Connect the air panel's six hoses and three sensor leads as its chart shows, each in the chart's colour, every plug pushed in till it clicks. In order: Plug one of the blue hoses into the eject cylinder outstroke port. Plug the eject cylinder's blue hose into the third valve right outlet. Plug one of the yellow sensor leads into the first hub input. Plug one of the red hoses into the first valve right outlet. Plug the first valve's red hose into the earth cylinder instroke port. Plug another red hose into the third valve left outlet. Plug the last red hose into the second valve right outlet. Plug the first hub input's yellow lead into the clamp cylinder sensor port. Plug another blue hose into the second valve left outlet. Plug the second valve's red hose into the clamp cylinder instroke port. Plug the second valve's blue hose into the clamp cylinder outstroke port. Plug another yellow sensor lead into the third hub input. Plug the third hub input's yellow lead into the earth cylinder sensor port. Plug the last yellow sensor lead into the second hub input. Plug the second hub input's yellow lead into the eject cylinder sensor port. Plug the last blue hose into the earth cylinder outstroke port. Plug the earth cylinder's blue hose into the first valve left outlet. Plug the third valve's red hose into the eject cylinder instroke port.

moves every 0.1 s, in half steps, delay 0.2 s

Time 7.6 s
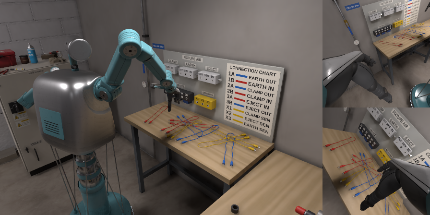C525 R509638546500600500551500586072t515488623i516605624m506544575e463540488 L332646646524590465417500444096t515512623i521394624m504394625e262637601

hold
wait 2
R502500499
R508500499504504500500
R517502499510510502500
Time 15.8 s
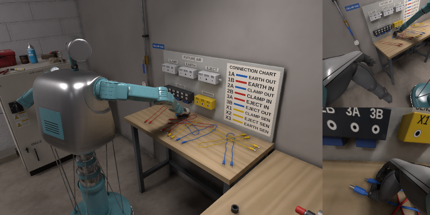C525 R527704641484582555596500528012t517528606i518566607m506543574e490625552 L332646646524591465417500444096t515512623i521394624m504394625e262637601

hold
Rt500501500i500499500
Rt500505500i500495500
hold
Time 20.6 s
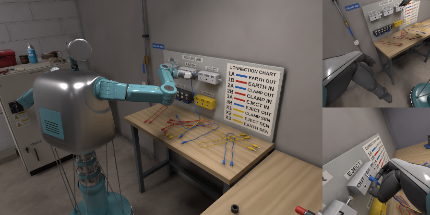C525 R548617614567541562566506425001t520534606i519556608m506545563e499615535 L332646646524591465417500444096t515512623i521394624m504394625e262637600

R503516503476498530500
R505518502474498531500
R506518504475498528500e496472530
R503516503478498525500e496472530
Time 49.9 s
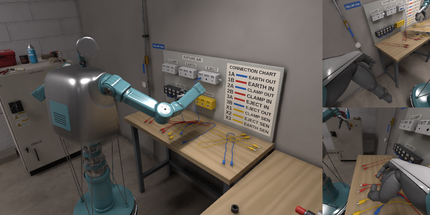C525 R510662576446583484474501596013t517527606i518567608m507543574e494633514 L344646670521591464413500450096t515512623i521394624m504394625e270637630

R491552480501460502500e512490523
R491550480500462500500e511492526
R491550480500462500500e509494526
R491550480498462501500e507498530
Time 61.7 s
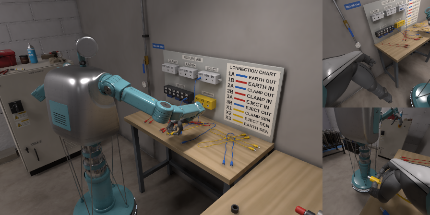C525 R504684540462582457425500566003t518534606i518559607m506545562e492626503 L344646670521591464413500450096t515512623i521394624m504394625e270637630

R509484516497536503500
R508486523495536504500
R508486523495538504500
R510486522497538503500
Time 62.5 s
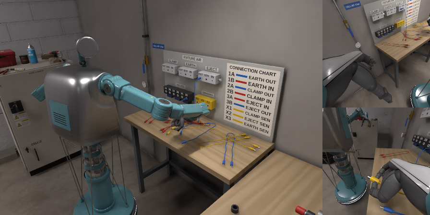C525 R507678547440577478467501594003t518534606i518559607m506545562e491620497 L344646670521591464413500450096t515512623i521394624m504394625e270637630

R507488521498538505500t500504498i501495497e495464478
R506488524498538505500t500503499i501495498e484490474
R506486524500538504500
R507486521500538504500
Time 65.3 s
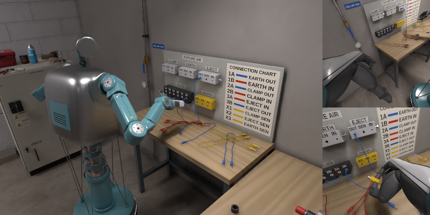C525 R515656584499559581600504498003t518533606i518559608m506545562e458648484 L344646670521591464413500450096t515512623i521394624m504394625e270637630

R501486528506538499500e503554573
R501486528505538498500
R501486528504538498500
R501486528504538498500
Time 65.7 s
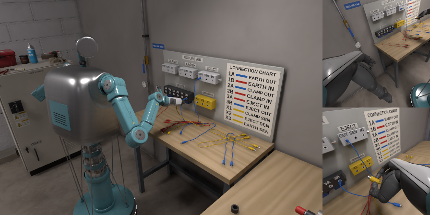C525 R516653590522555580596504471003t518533606i518559608m506545562e458660500 L344646670521591464413500450096t515512623i521394624m504394625e270637630

R503486527504538498500
R504488529504536498500e506524593
R507490532504534498500e509516590
R519494538504530498500e509508586
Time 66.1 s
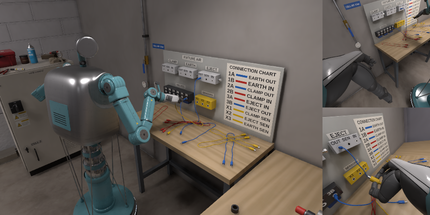C525 R518650595544553573584505446003t518533606i518558608m506545562e459668520 L344646670521591464413500450096t515512623i521394624m504394625e270637630

R530502544504526498500e508502579
R544510551501518497500e513496569
R555518557499510498500e518490560
R565526559500506500500t502503499i501495497e523486553
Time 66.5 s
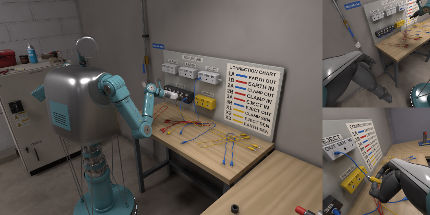C525 R523650603559550564571505430003t518533606i518559608m506545562e461668536 L344646670521591464413500450096t515512623i521394624m504394625e270637630

R570532559499502503500t502504498i501494496e526482550
R564536551494500507500t501506498i501493496e525480546
R553538542490500513500t501507497e523478542
R539540529488500518500t501508497i502492496
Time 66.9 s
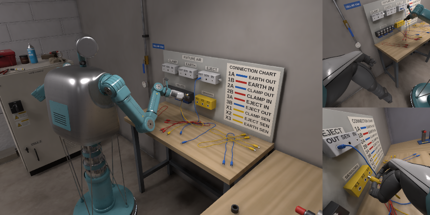C525 R537655615561552560568505427003t519533606i518558607m506545562e466665548 L344646670521591464413500450096t515512623i521394624m504394625e270637630

R528542518484500522500t501509496i502491495
R519542509480502524500t500510495i502490495
R512540503478502525500
R506528499484500518500t500509496i501491496
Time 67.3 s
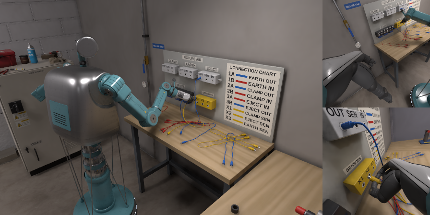C525 R544664621553565554567506426003t519534606i519558607m506545562e470660556 L344646670521591464413500450096t515512623i521394624m504394625e270637630

R502512499t500508497i501492496
R500502500499500503500t500504499i500494498
R500500500i501495498
hold
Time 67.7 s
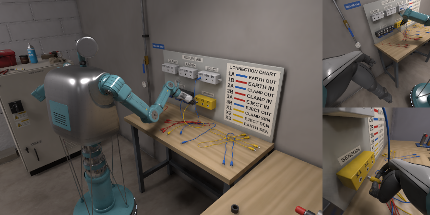C525 R545669621547575547566506425002t518534606i518558608m506545562e471658559 L344646670521591464413500450096t515512623i521394624m504394625e270637630

R500504500499500503500i501494497
R502512499494500507500
R504520500490502511500
R505518502490502511500
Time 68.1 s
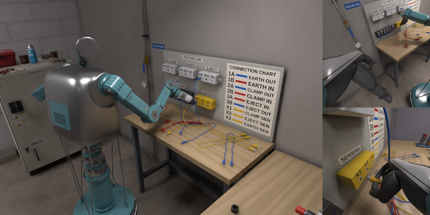C525 R545670621545576547566507425003t518534606i518558608m506545562e471658559 L344646670521591464413500450096t515512623i521394624m504394625e270637630

R503510501493500510500
R500504500
hold
hold
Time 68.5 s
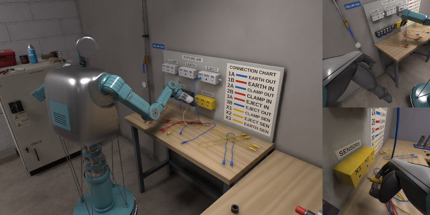C525 R545673621540582542565507424003t518534606i518558608m506545562e472656562 L344646670521591464413500450096t515512623i521394624m504394625e270637630

R505500507498498501500
R511500510
R514500516496496502500
R514500516497496503500
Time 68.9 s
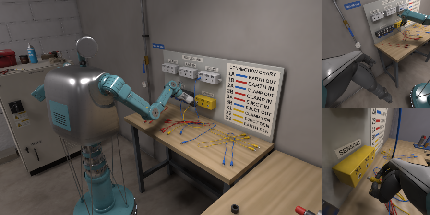C525 R546673621539582541565507424003t518534606i518558608m506545562e473655563 L344646670521591464413500450096t515512623i521394624m504394625e270637630

R513500514497496503500
R511500510
R510500507
R510498507
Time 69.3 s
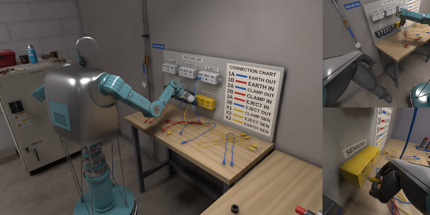C525 R549673625536584541567507426003t518534606i518558608m506545562e474652566 L344646670521591464413500450096t515512623i521394624m504394625e270637630

R507498506
R507498506498500501500
Rt501505498
Rt501506497i501493496
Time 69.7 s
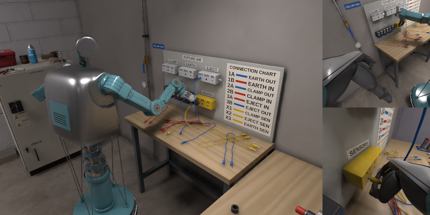C525 R550673626536584540567507426003t517534606i518558608m506545562e475650568 L344646670521591464413500450096t515512623i521394624m504394625e270637630

Rt502507497i502492496
Rt502508497i502491496
Rt502509496i502490495
Rt503516492i503484491m500500502
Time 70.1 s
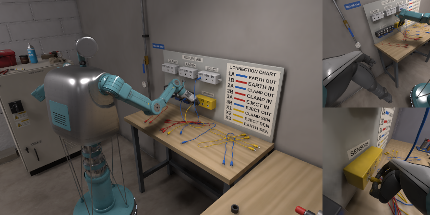C525 R551673626536585540567506426002t517534606i519558608m506545562e475650568 L344646670521591464413500450096t515512623i521394624m504394625e270637630

R500500504t504523486i505478484
R500498504t504524484i505477483m500500501
Rt504524485
R502498505m500500499
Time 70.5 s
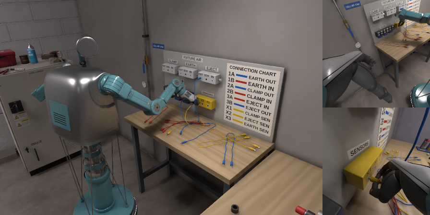C525 R551673626536585540567506426001t517535605i518558608m506545564e475650568 L344646670521591464413500450096t515512623i521394624m504394625e270637630

R503498507
R507496510
R507496512
R508496514
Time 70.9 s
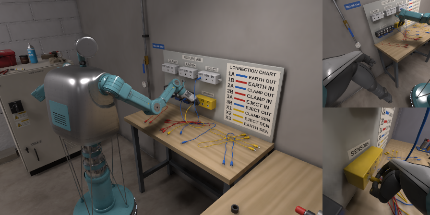C525 R551673626536585539567506426001t517535606i518558608m506545563e475649568 L344646670521591464413500450096t515512623i521394624m504394625e270637630

R509496516
R512496517
R512494519
R510494518
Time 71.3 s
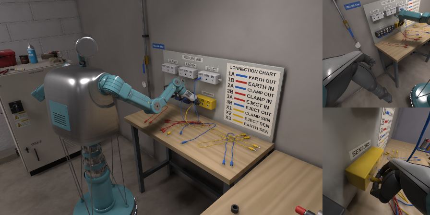C525 R552673627536585539566506425001t516536605i518558608m506545563e476648570 L344646670521591464413500450096t515512623i521394624m504394625e270637630

hold
hold
hold
R505496511
R502498505
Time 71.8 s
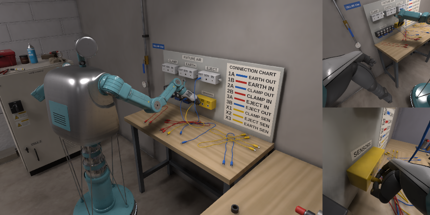C525 R552673627536585539566506425001t515536605i518558608m506545563e476647571 L344646670521591464413500450096t515512623i521394624m504394625e270637630

R498502501
R497502497
R497502499
hold
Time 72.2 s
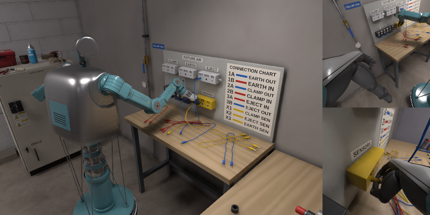C525 R552673627536584540567506426001t517536605i519558608m506545563e476649569 L344646670521591464413500450096t515512623i521394624m504394625e270637630

hold
hold
Rt503519489i504481488
R501500502t501507497i501493497
R501500502499500498500t500499500i500500501
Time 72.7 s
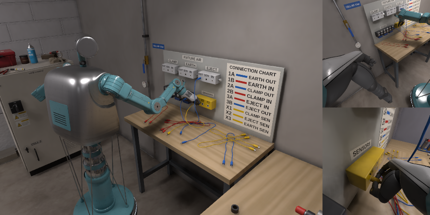C525 R552673627536584540567506426001t517535606i519558608m506545563e476649569 L344646670521591464413500450096t515512623i521394624m504394625e270637630

Rt500499500i500501500
Rt500498500i500501499
Rt500497500i500502499
Rt500495500i500505499m500500502
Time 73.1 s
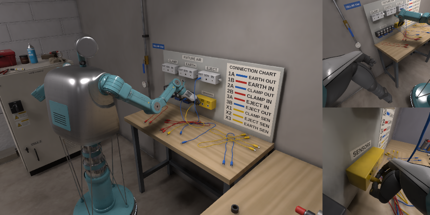C525 R552673627537584539567505426003t517534606i518560609m506545563e475649569 L344646670521591464413500450096t515512623i521394624m504394625e270637630

Rt500495500m500499506
R500498500t500498501
R497494499t500501500i499500500m500500506
R496490495m500500506
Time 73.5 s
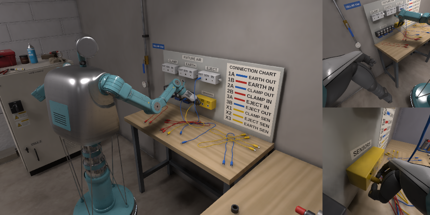C525 R552674627537584539567506426011t517528606i518565608m506544567e475649569 L344646670521591464413500450096t515512623i521394624m504394625e270637630

R492484492e504502489
R487478490m500500502
R480474494m500500501
R473472499m500500501
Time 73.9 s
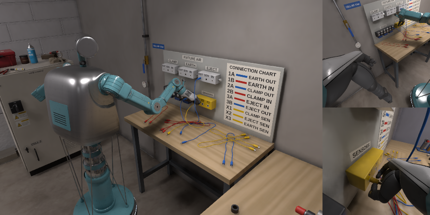C525 R551671626537584539567506426009t517530606i518564608m506543573e476649568 L344646670521591464413500450096t515512623i521394624m504394625e270637630

R466470506
R457470512
R451474522
R445476529
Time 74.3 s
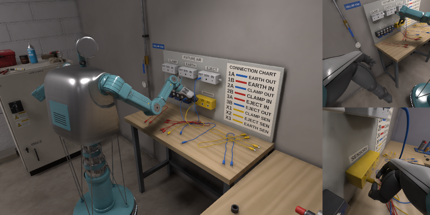C525 R544665626537584539567505426009t517530606i518564608m506543574e474651568 L344646670521591464413500450096t515512623i521394624m504394625e270637630

R444476531
R447478530
R454480525e489494520
R462484519
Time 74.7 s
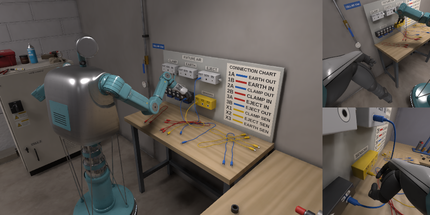C525 R533660632537584539567505426009t517530606i518564608m506543574e470651573 L344646670521591464413500450096t515512623i521394624m504394625e270637630

R473488514
R482494510
hold
hold
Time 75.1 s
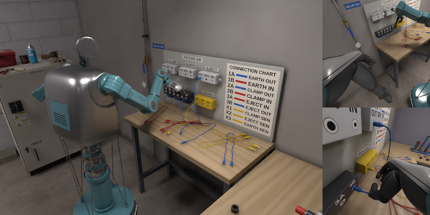C525 R526657636537584539567505426009t517530606i518564608m506543574e468650576 L344646670521591464413500450096t515512623i521394624m504394625e270637630

hold
R502494495500498500500
R501488487500492500500
R501480473500486500500
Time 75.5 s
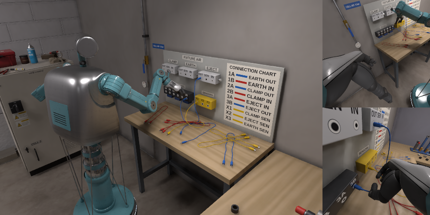C525 R525656636537584539567505426009t517530606i518564608m506543574e468650576 L344646670521591464413500450096t515512623i521394624m504394625e270637630

R503474462500480500500
R504464450502474499500
R505458441502468499500
R506452434500464500500
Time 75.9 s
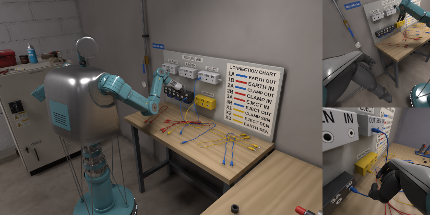C525 R526651629531584545577506436009t517530606i518564608m506543574e471653568 L344646670521591463413500450096t515512623i521394624m504394625e270637630

R507450431500464500500
R507452431499464498500e536498436
R507456431499462498500e530496434
R507470431500462500500e519500435
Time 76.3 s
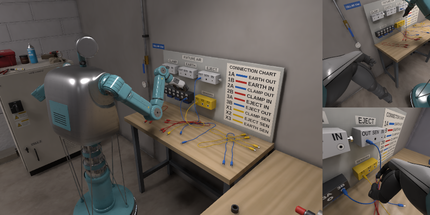C525 R526640615519584552591505458009t517530606i518564608m506543574e478654555 L344646670521591463413500450096t515512623i521394624m504394625e270637630

R505486432500462500500
R506508434500462500500
R507522436502462499500
R505540437502462499500
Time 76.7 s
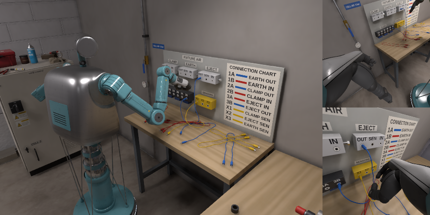C525 R527637601505584555599504485009t517530606i518564608m506543574e480656541 L344646670521591464413500450096t515512623i521394624m504394625e270637630

R505552437500464500500
R506558439500464500500
R506558439502462499500
R507556440502464499500
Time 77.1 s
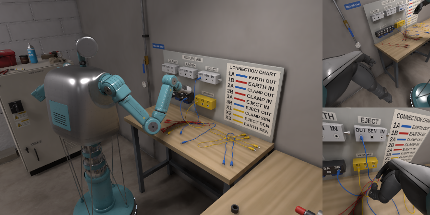C525 R527647587490583555599504513009t517530606i518564608m506543574e472661525 L344646670521591464413500450096t515512623i521394624m504394625e270637630

R506552443502466499500
R505546452499472498500
R503538462499478498500
R503526472500484500500
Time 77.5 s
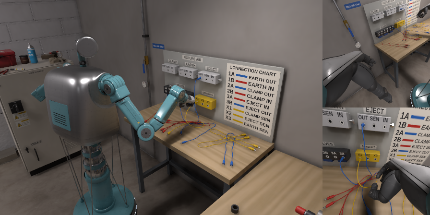C525 R528658576478583552593503536009t517530606i518564608m506543574e466663515 L344646670521591464413500450096t515512623i521394624m504394625e270637630

R502516484500488500500
R501508493
hold
hold
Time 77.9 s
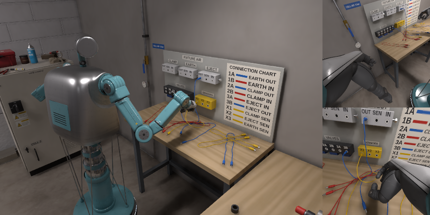C525 R528662571473583550589502545009t517530606i518564608m506543574e465662513 L344646670521591464413500450096t515512623i521394624m504394625e270637630

R500500500
B503506500
B509518500
B516531500
B522541500
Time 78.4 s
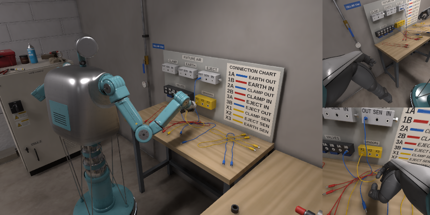C525 R527662574473583550590502544009t517530606i518564608m506543574e463662516 L343646672521591464413500450096t515512623i521394624m504394625e269637633

B527548500
B529552500
B528553500
B526550500
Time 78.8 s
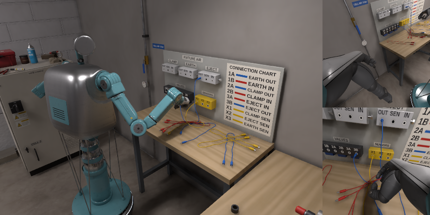C525 R517662595473583550590502544009t517530606i518564608m506543574e453662536 L332646693521591464413500450096t515512623i521394624m504394625e259637654

B523543500
B519534500
B513523500
B506510500
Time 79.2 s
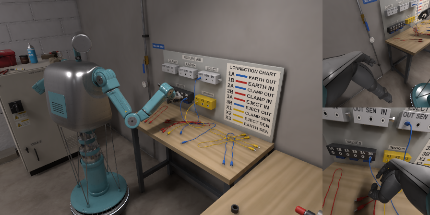C525 R507662615474583549590502544009t517530606i518564608m506543574e444662556 L322646713521591463413500450096t515512623i521394624m504394625e249637673

hold
hold
hold
hold
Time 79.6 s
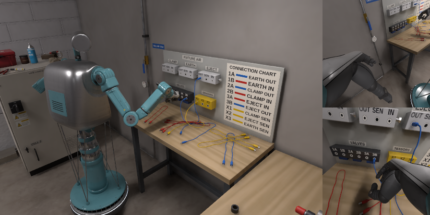C525 R506662617473583549590502544009t517530606i518564608m506543574e442662558 L321646715521591464413500450096t515512623i521394624m504394625e248637676

hold
hold
hold
R501504502500498500500
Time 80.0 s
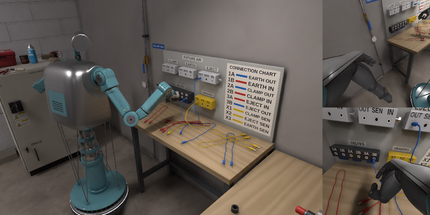C525 R506662617473583549590502544009t517530606i518564608m506543574e443662558 L321646716521591464413500450096t515512623i521394624m504394625e248637676

R502514504498490501500
R503528507496480502500e513496510
R505542511495468502500e521494517
R504552514495460504500e526490519
